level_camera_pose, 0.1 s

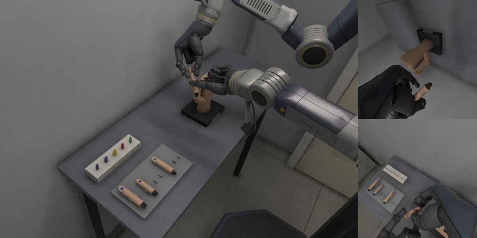R 74 421 625, 24 77 -59, -82 49 30, 7, tips 15 36 124, 24 57 125, 6 59 125, -9 40 59, -20 38 54. L 89 440 604, -88 25 40, -47 -45 -76, 16, tips 15 -25 124, 15 -69 126, 6 -43 74, -10 -40 66, -21 -39 59. Base. Camera 650, 6 69 72, 100 -9 0
R518605406524577441418549530007t500500500i500500500m500500500r500500500l500500500 L522610401412525540453455424016t500500500i500500500m500500500r500500500l500500500 B500500500

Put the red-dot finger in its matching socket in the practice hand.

R518605406523577441418549530000t503523491i497488496m499488494l501500500 L523610401412525540453455424016i500501500r500500499
